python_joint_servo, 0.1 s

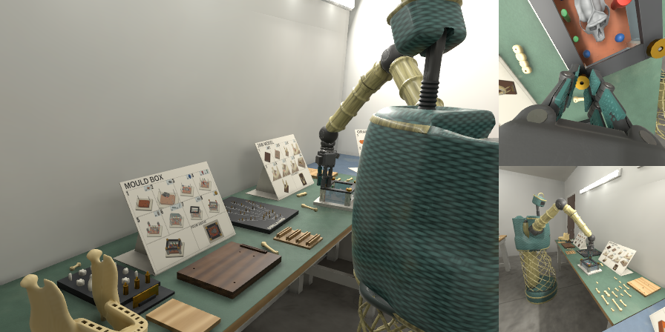R joints 134 23 -4 91 -19 -41 101, 780 -467 969, 0 1 -100, -96 27 0, 20. Torso joints 688. Base. Camera -543 1039 1487, 76 -61 -22, -61 -79 4
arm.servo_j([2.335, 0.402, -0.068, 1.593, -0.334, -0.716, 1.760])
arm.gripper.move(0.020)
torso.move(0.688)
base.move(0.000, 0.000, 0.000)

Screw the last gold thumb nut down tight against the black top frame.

arm.servo_j([2.321, 0.314, -0.153, 1.592, -0.148, -0.698, 2.103])
arm.gripper.move(0.000)
